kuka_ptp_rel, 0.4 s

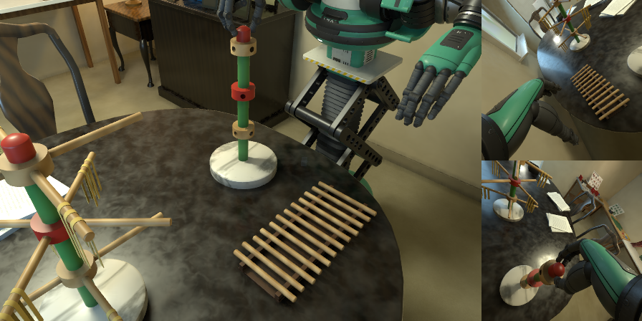R joints 132 1 -98 74 87 -97 95, 524 72 389, 1 -1 -100, 90 -44 1, 27, tips 11 25 124, 25 67 125, 7 66 125, -10 43 56, -22 42 51. L joints 64 113 -43 118 100 -61 13, 411 444 318, 0 0 -100, -100 0 0, 96, tips 15 12 123, 21 -106 124, 4 -106 125, -13 -107 122, -28 -104 102. Torso joints 230. Base. Camera 1019 674 627, -50 -61 -61, -78 63 0

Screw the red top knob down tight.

R: PTP_REL {A1 0.02, A2 0.07, A3 0.00, A4 0.07, A5 0.01, A6 0.01, A7 0.01}
R: GRIP(37.8)
R: SET_thumb({thumb_x 2.5, thumb_y -6.8, thumb_z 0.2})
R: SET_index({index_x -0.9, index_y 7.7, index_z 0.0})
R: SET_middle({middle_x 0.2, middle_y 6.8, middle_z 0.0})
R: SET_ring({ring_x 0.4, ring_y 0.2, ring_z 4.6})
R: SET_little({little_x 0.5, little_y -2.3, little_z 5.3})
L: PTP_REL {A1 -0.01, A2 -0.01, A3 0.05, A4 0.04, A5 -0.02, A6 -0.03, A7 0.06}
